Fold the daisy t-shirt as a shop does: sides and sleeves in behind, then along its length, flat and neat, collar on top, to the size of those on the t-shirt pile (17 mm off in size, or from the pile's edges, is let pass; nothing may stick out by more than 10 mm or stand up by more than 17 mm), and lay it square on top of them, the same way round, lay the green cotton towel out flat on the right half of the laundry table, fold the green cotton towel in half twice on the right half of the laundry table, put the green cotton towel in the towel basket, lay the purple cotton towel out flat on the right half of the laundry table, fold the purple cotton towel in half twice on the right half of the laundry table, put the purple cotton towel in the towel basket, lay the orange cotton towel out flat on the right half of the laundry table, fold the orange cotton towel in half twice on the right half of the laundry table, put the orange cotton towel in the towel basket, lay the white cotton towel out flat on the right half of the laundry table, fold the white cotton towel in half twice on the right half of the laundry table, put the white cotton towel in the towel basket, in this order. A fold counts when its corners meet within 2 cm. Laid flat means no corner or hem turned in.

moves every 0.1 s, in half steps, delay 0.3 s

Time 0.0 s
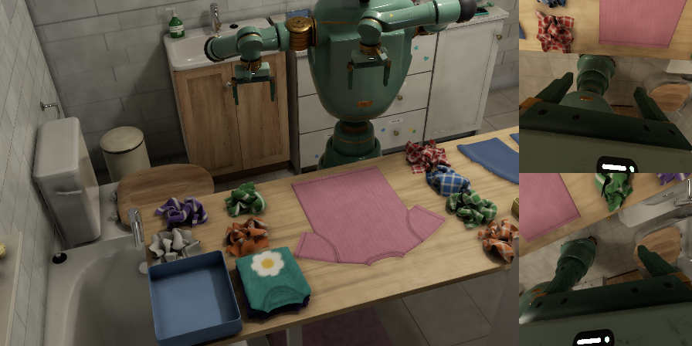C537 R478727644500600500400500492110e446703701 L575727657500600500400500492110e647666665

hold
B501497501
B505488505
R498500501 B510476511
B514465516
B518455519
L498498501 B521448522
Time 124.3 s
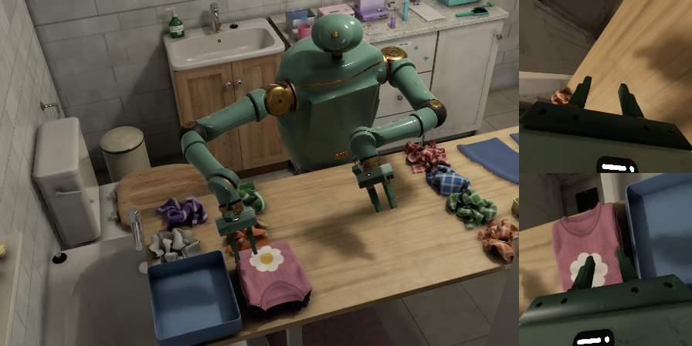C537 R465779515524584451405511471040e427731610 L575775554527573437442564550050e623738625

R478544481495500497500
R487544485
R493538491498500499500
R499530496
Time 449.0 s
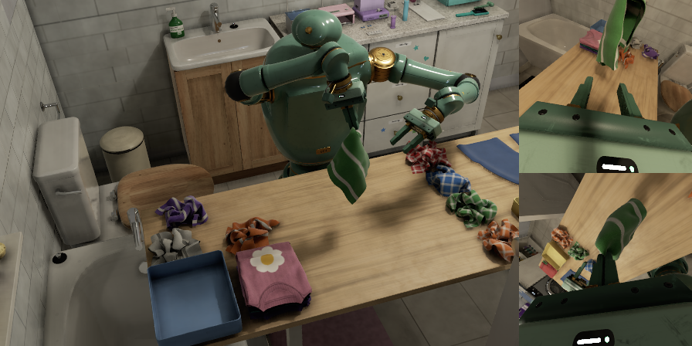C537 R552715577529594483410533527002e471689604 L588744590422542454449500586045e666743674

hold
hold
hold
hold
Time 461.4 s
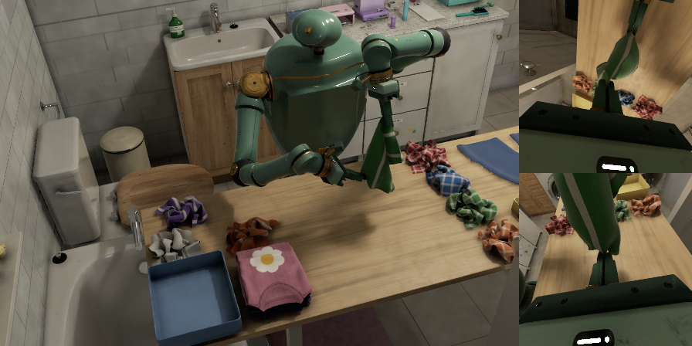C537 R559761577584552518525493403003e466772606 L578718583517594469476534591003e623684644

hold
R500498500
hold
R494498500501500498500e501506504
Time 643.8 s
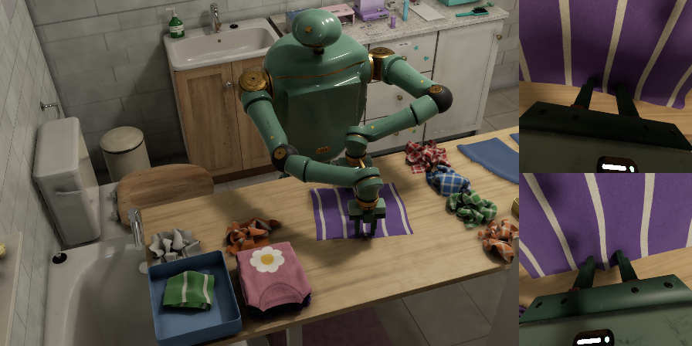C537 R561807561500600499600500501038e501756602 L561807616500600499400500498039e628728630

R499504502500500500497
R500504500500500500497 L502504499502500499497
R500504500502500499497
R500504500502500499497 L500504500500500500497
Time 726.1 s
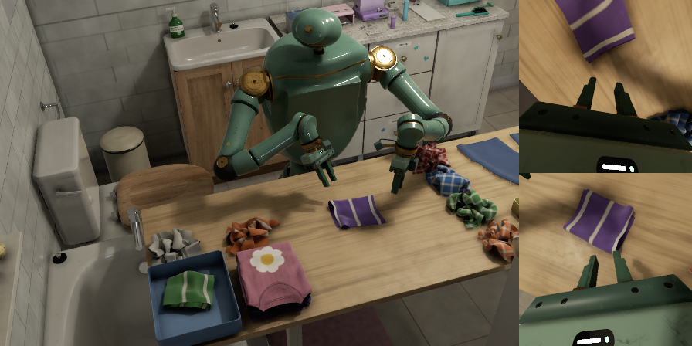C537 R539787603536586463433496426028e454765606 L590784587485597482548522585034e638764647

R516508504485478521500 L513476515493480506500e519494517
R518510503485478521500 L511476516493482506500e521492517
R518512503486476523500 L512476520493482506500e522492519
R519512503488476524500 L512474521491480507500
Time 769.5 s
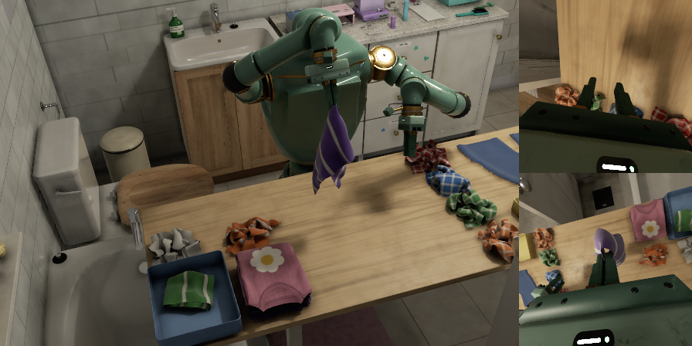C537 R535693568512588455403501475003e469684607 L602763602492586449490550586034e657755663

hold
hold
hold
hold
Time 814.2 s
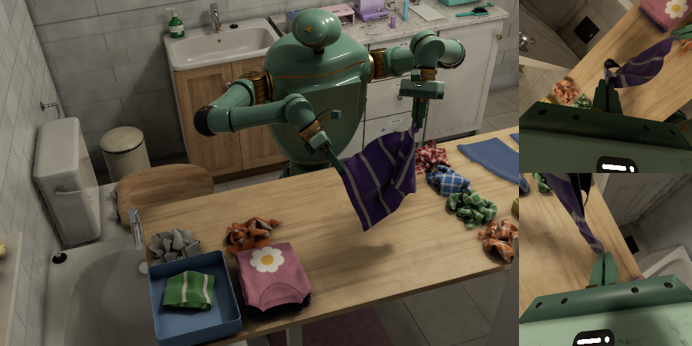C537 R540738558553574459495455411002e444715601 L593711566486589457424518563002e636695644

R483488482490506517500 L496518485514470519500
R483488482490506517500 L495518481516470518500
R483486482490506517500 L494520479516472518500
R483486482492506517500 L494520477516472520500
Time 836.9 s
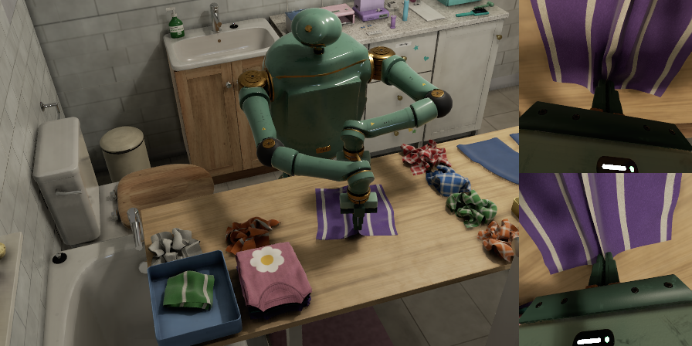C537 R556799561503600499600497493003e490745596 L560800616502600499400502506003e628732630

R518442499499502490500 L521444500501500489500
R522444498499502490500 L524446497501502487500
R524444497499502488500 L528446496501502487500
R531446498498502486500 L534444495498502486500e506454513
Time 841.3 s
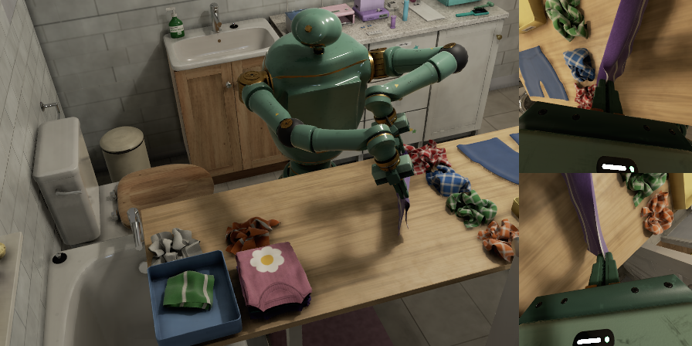C537 R588764556540591493590459484003e507730599 L597764610540591493410540514003e639699644

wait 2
R498506501499500496500 L499508502499500496500
R496514501498500492500 L497518503498500492500
R490524503499500488500 L490528503499502488500
R487528504498500486500 L485532504498500486500
R478528504498500486500 L478530504498500486500
R470526504499500488500 L472526506499500490500
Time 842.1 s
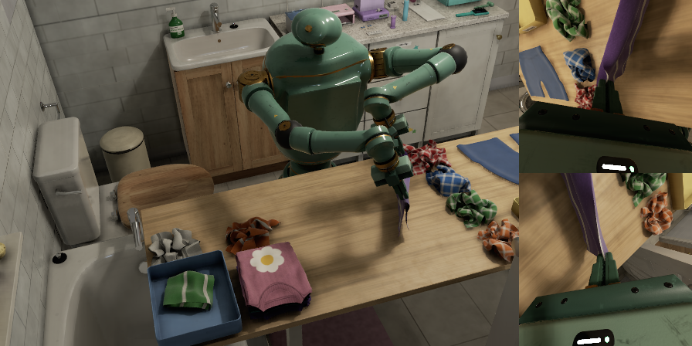C537 R588766556543590492589456485003e503734597 L597767610543590493411544514003e636699642

R466524505497500490500 L471524506498500492500
R467520507498498492500e448522494 L471522508498500492500
R469520507500498494500 L469524507498500494500
R469520509500500494500 L469524507498500494500
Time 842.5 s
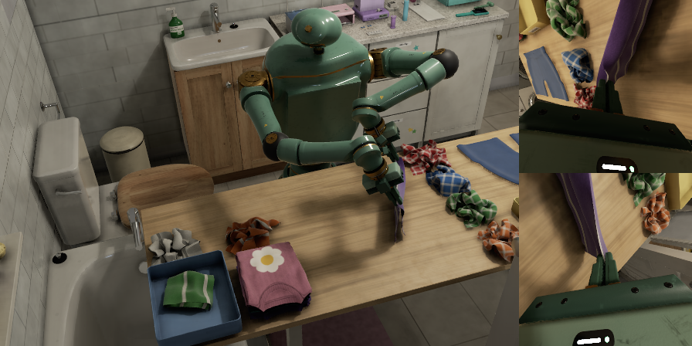C537 R583773556551585490584448485003e491743595 L592773611551585492416552514003e627700636

R469524509500500494500 L470526504498500494500e459516478
R471524508498500494500 L470524504501500496500e461520480
R471526506499500496500 L471524506501500496500e460516482
R471526506499500496500 L471522508499500496500e460516484
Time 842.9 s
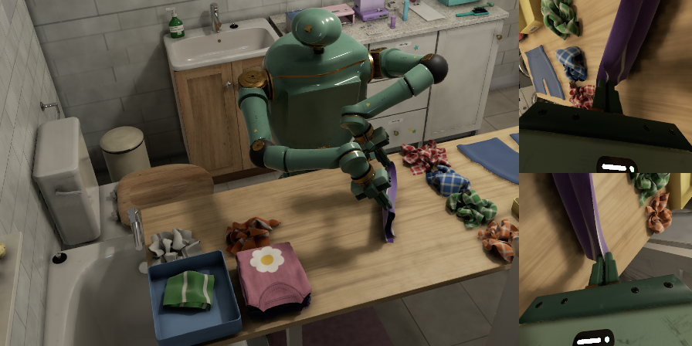C537 R577777558555583490582444486003e483746595 L586778612555583491418556513003e619701632

R476518503499500496500 L477516506499500496500
R482512503 L485512504
L494506502
hold
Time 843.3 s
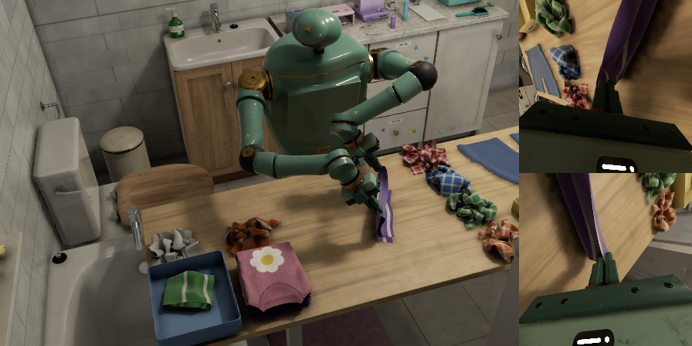C537 R571782559558581489580441487003e474752596 L580783613558581491420559513003e611705628

hold
hold
hold
R502488501502500506500 L502488501500500506500
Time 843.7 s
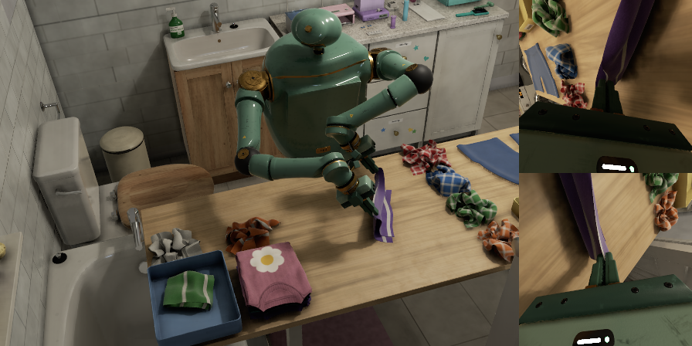C537 R568784559559580489579440487003e472753597 L578785613559580491421560513003e608706627

R506476500503500512500 L505476503502500516500
R509464502503500520500 L508462500505500526500
R509458502503500526500 L510456497505500532500
R507456502504500528500 L508456498506500536500
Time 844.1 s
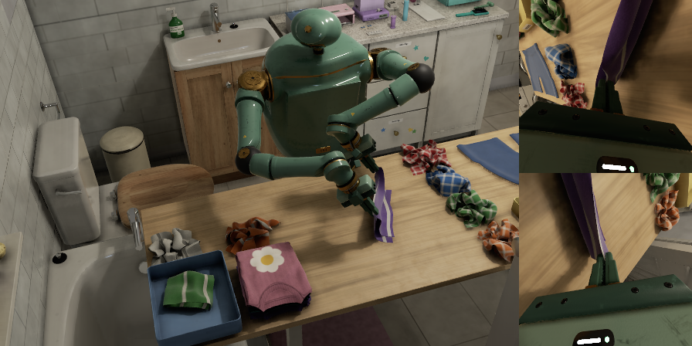C537 R568783559557582490581442486003e473752596 L578783613556582491419557513003e610705628

R503460503504500528500 L504462501506500536500
R499462502503500526500 L501464502505500534500
R496464501505500526500 L497466503505500534500e563522532
R495466504505500526500 L494466502506500536500e556530530
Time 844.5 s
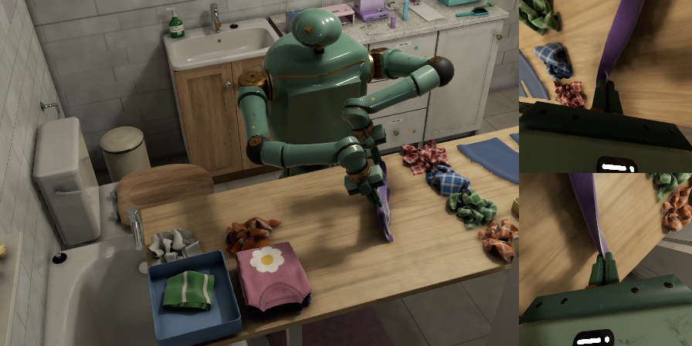C537 R570774559541591493590458485003e482741594 L580775613535594494408535515003e626704634

R493466504503500524500 L492468500506500536500
R489470505503500524500 L488474503506500536500
R485474504505500524500 L485478504506500536500
R486482502505500524500 L484484502506498536500
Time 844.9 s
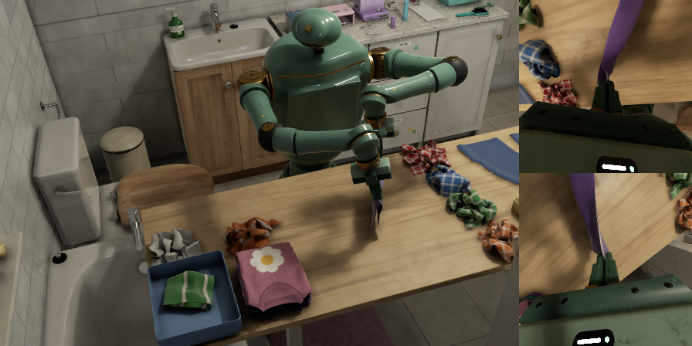C537 R569767560523597496596476484003e492730594 L579767613509600498402509516003e640708640

R488488501502500522500 L484490502506500536500
R488490501502500522500 L485494500504500536500
R486492502503500520500 L487496499504500536500
R487494504503500518500 L488496501506500536500
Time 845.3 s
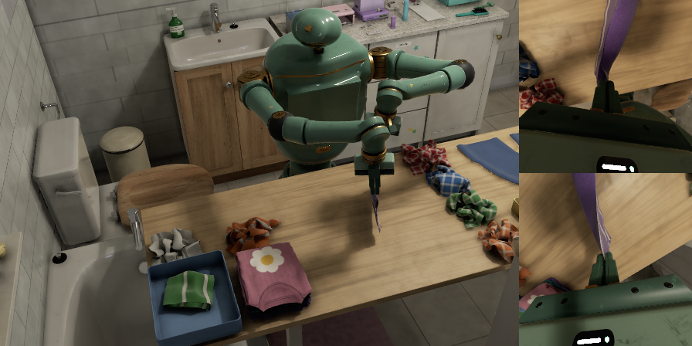C537 R567763560506600499598494483003e500722597 L576763614483599503403483516003e648715646

R487496504503500518500 L488496503505500534500
R490496503502500514500 L488498503504500528500
R495496504501500510500 L492498502503500520500
hold
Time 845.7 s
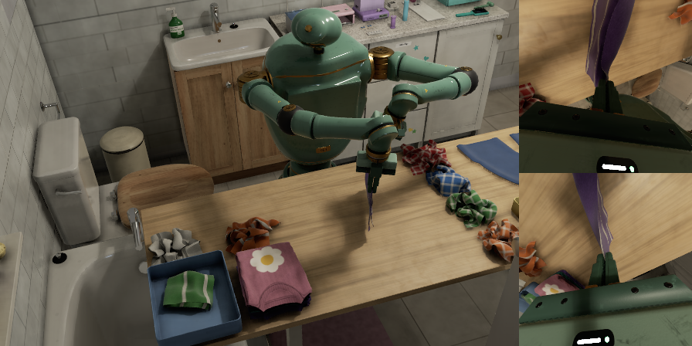C537 R564761560492600501598508483003e508719600 L573762614458591507411458515003e654724651

hold
hold
L499500502
hold
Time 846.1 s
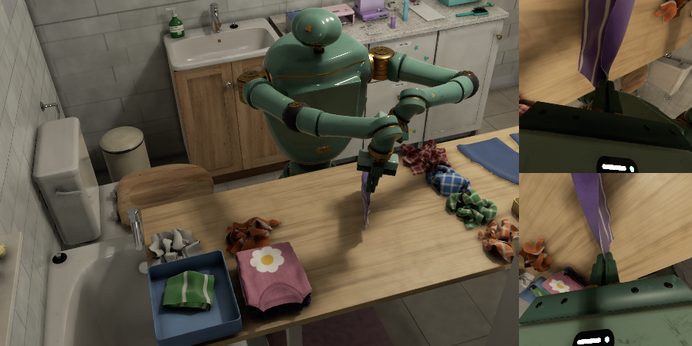C537 R563761561486599502598514483003e512718602 L572762614448585509416447514003e656729653

L499498502501500502500
hold
hold
hold
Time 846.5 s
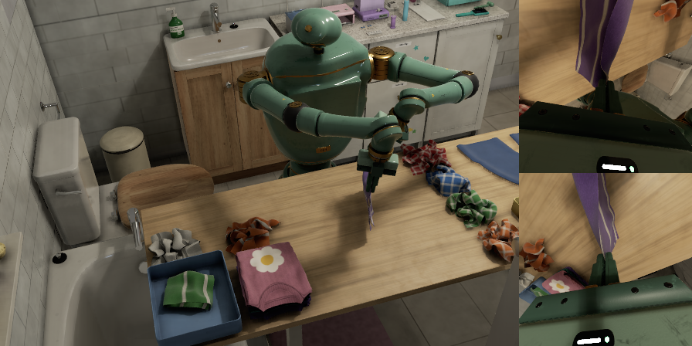C537 R563761561486599502598514483003e512718602 L572762614448585509416447514003e656729653

hold
hold
hold
hold
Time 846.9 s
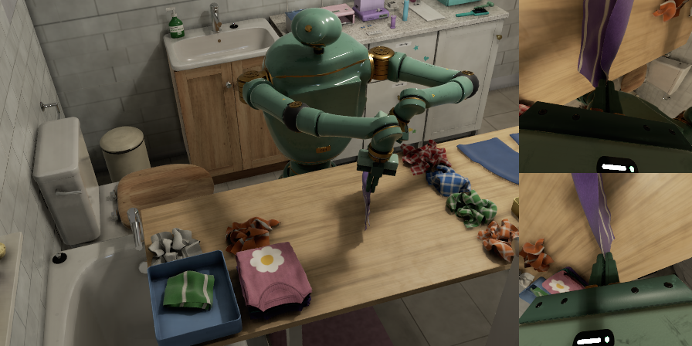C537 R563761561486599502598514483003e512718602 L572762614447585509417447513003e656730654

hold
hold
hold
hold
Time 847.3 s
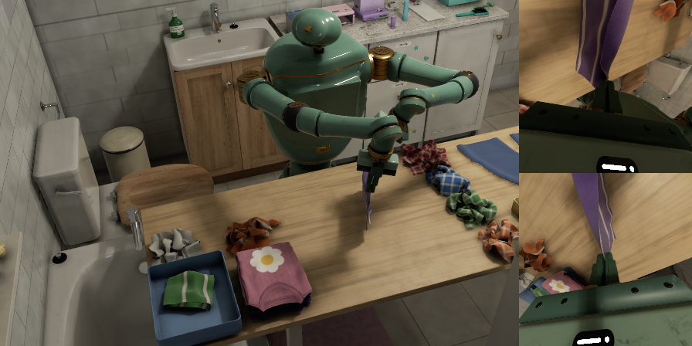C537 R563761561486599502598514483003e512718602 L572762614447585509417447513003e656730654

hold
hold
hold
hold
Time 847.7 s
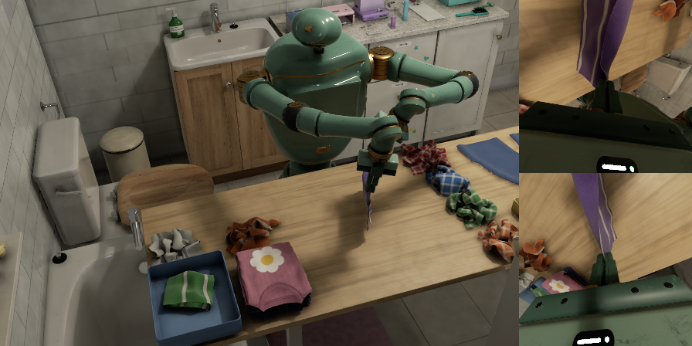C537 R563761561486599502598514483003e512718602 L572762614447585509417447513003e656730654

hold
hold
hold
hold
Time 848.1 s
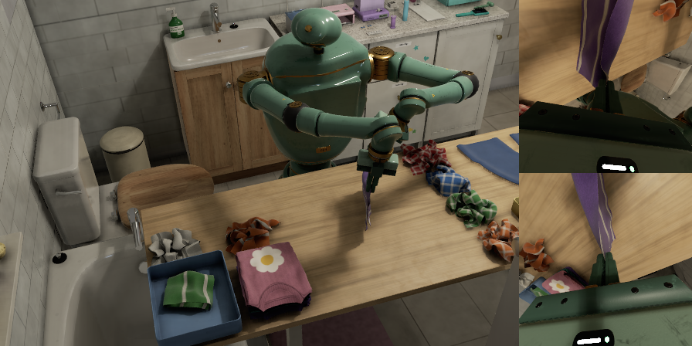C537 R563761561486599502598514483003e512718602 L572762614447585509417447513003e656730654

R506500498499500496500 L506500500498500494500
R513502496498500494500 L513500501497500488500
R520502497497500490500 L519500501497500482500
R526502495496500487500 L525500499497500476500
R528502494498500484500 L526502497497500474500
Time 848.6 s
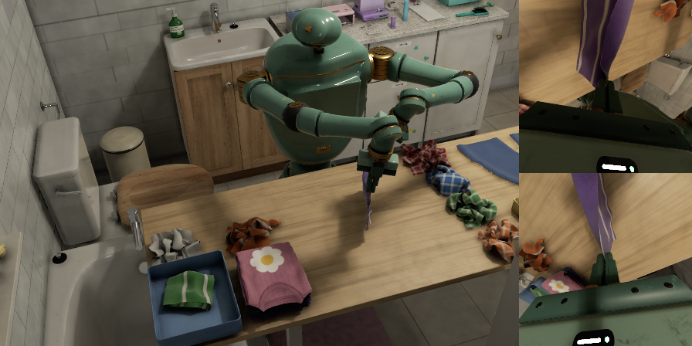C537 R564761561487599502598513483003e512718602 L573762614448585508416448514003e656729654

R528502496498500484500 L528502494495500474500
R531502498498500484500 L530502496495500474500
R531504498498500484500 L532504497497500474500
R531508498498500484500 L532504497497500474500
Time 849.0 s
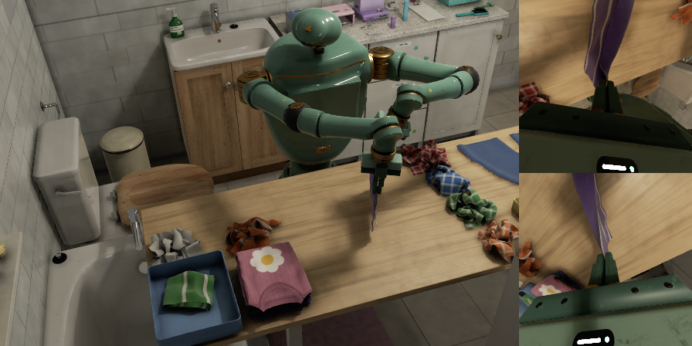C537 R569762559496600500598504483003e514719602 L577762613462592506409462515003e655724652

R532510495496500485500 L531504498497500476500
R534510495495500483500 L531506498495500476500
R534508495497500482500 L531508498495500474500
R524506495498500486500 L524506497497500480500
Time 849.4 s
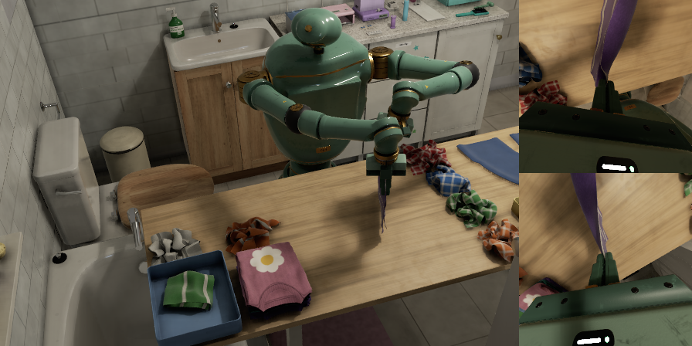C537 R575763559507600499598493483003e514720602 L584763612480598503403480515003e654718652

R516504498497500490500 L516504498498500486500
L508502500
hold
hold
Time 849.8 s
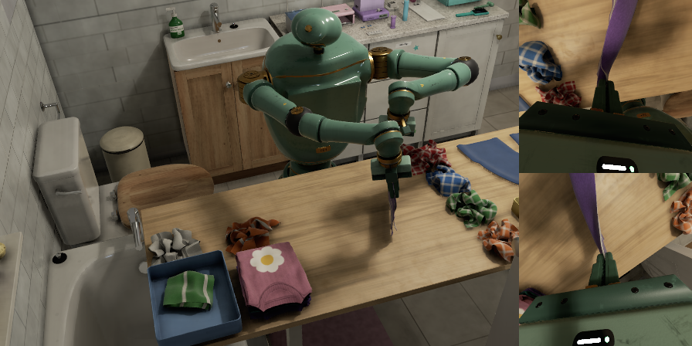C537 R582765557518598497597482483003e514723602 L590765611496600500401496516003e653715651

hold
hold
hold
hold
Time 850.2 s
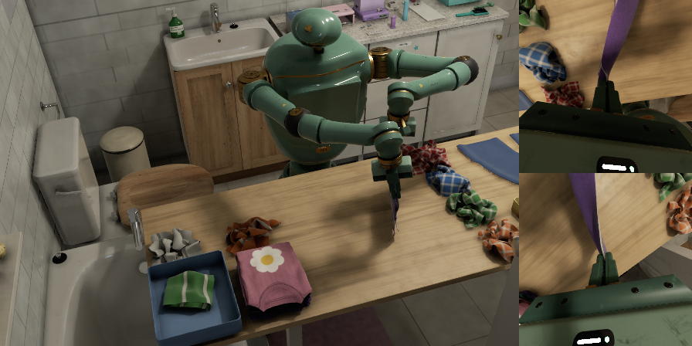C537 R583766557520598496597480484003e514723602 L592765611499600500401499516003e652714651

hold
hold
hold
hold
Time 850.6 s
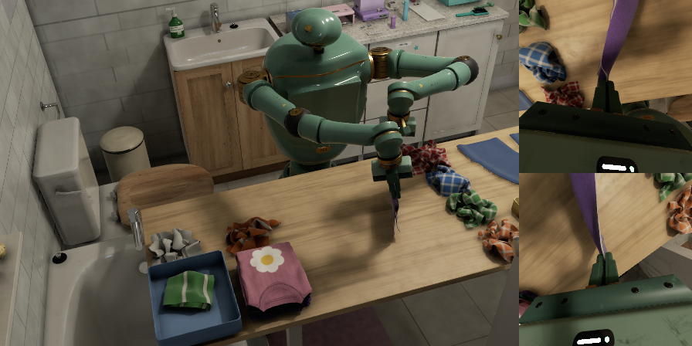C537 R582766557520598496597480484003e514723602 L592765611499600500401499516003e652714651

hold
hold
hold
hold
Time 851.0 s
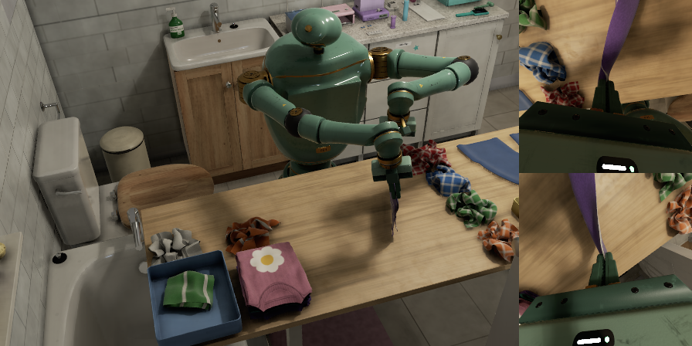C537 R582766557520598496597480484003e514723602 L592765611499600500401499516003e652714651

hold
hold
hold
hold
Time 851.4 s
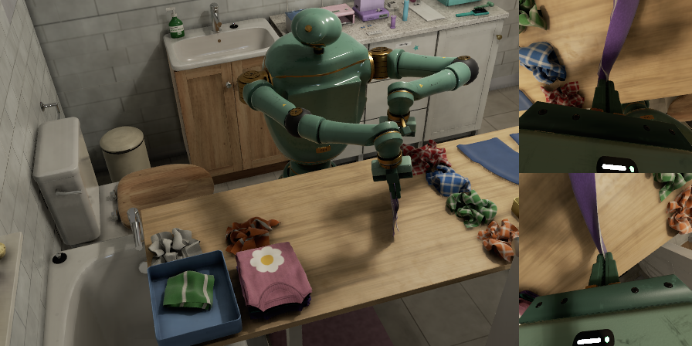C537 R582766557520598496597480484003e514723602 L592765611499600500401499516003e652714651

hold
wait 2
R496506499501500496500 L496506499498500494500
R491514498500500494500 L491514498499500490500
R480522495498500492500 L482520497498500486500
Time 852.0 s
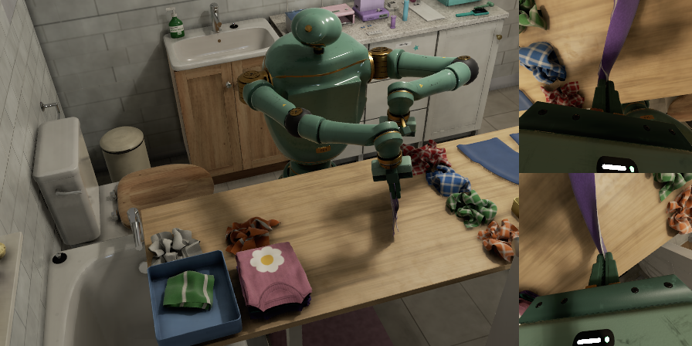C537 R582766557520598496597480484003e514723602 L591765611499600500401499516003e652714651

R476526494497500490500 L476522496498500484500
R472526495499500490500 L472522495498500484500
R470522496499500490500e440520479 L470522496498500486500
R470520498499500488500 L472522495496500487500
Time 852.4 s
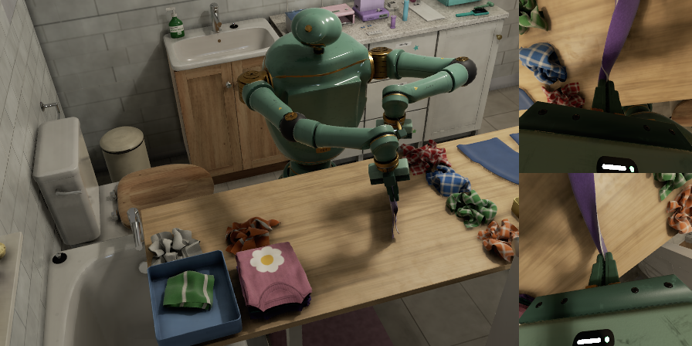C537 R581769556523597495596476484003e508726599 L590768610506600499401506516003e649713647

R471520500499500490500 L472522495496500487500
R471522500499500490500 L470522498498500486500e456500469
R469522502499500490500 L469522502498500484500e452502468
R470524504499500490500 L468524505498500486500
